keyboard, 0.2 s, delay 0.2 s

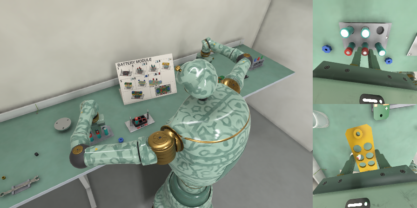R 367 818 1210, 0 100 0, 67 0 -74, 58. L -328 894 653, 0 100 0, 95 0 30, 20. Base. Camera 966, 1 71 71, 100 -2 0

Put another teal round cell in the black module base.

R> x10 L> r10 x20
